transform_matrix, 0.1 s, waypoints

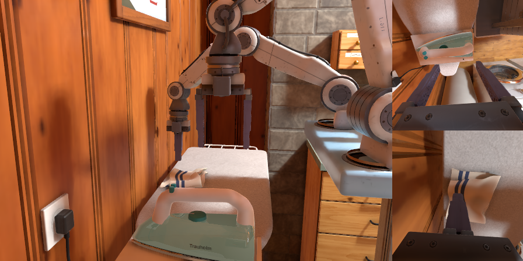R 803 -269 952, 0 8 -100, -100 0 0, 0. L 590 235 1146, -2 0 -100, -100 0 2, 80. Camera 527 915 1319, 17 -96 -21, -98 -17 0
right matrix: 0.000 -1.000 0.003 0.803 -0.997 0.000 0.082 -0.269 -0.082 -0.003 -0.997 0.952; gripper: 0.000
left matrix: -0.002 -1.000 -0.018 0.590 -1.000 0.002 0.003 0.235 -0.003 0.018 -1.000 1.146; gripper: 0.080

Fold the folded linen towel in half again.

right matrix: 0.000 -1.000 0.003 0.789 -0.997 0.000 0.082 -0.258 -0.082 -0.003 -0.997 0.953
left matrix: -0.002 -1.000 -0.022 0.591 -1.000 0.002 0.002 0.234 -0.002 0.022 -1.000 1.146
